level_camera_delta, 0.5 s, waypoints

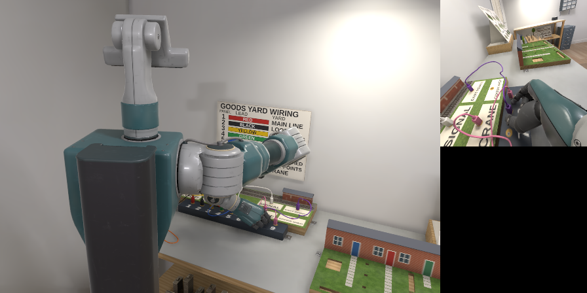R 174 626 1113, 49 69 54, 74 0 -67, 13, tips 15 27 124, 15 66 126, 7 44 69, -10 41 63, -22 39 57. Camera 675, 1 30 95, 100 -2 0

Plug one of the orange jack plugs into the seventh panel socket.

R455447478500486500499t500500500i500500500m499500504r500499503l501500502
